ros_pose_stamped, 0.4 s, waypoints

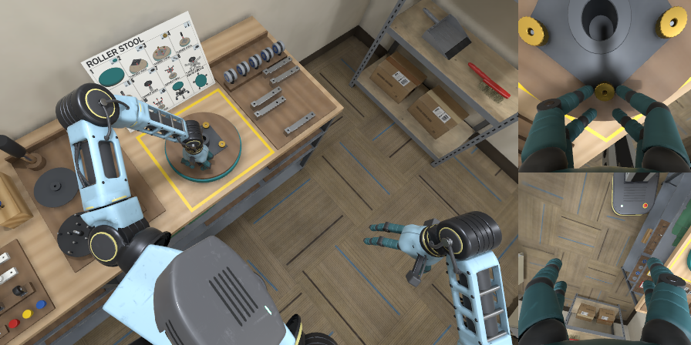R 377 -304 1188, 0 0 -100, 0 100 0, 112, tips 19 -66 131, 19 66 131, -19 66 131, -19 -66 131. L 404 320 849, 0 0 -100, 37 -93 0, 29, tips 19 23 131, 19 -23 131, -19 -19 130, -19 19 130. Base. Camera 118 -10 1861, 34 11 -93, 51 -86 9
right_pose: {position: {x: 0.3766, y: -0.3036, z: 1.1878}, orientation: {x: 0.000, y: -1.000, z: 0.000, w: 0.001}}
right_gripper: {position: 0.1117}
right_thumb: {thumb_x: 0.0186, thumb_y: -0.0658, thumb_z: 0.1312}
right_index: {index_x: 0.0186, index_y: 0.0657, index_z: 0.1312}
right_middle: {middle_x: -0.0186, middle_y: 0.0657, middle_z: 0.1312}
right_ring: {ring_x: -0.0186, ring_y: -0.0657, ring_z: 0.1312}
left_pose: {position: {x: 0.4039, y: 0.3195, z: 0.8490}, orientation: {x: -0.982, y: -0.189, z: 0.000, w: 0.000}}
left_gripper: {position: 0.0293}
left_thumb: {thumb_x: 0.0190, thumb_y: 0.0228, thumb_z: 0.1311}
left_index: {index_x: 0.0186, index_y: -0.0228, index_z: 0.1308}
left_middle: {middle_x: -0.0186, middle_y: -0.0188, middle_z: 0.1301}
left_ring: {ring_x: -0.0186, ring_y: 0.0191, ring_z: 0.1301}
base: {forward: 0.0000, left: 0.0000, turn_left: 0.000}

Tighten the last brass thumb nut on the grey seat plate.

right_pose: {position: {x: 0.3767, y: -0.3038, z: 1.1877}, orientation: {x: 0.000, y: -1.000, z: -0.001, w: 0.002}}
left_pose: {position: {x: 0.4191, y: 0.3085, z: 0.8483}, orientation: {x: -0.728, y: -0.685, z: 0.001, w: 0.001}}
left_gripper: {position: 0.0290}
left_thumb: {thumb_x: 0.0190, thumb_y: 0.0221, thumb_z: 0.1312}
left_index: {index_x: 0.0186, index_y: -0.0231, index_z: 0.1315}
left_middle: {middle_x: -0.0186, middle_y: -0.0229, middle_z: 0.1311}
left_ring: {ring_x: -0.0186, ring_y: 0.0231, ring_z: 0.1312}
base: {forward: 0.0000, left: -0.0001, turn_left: 0.000}
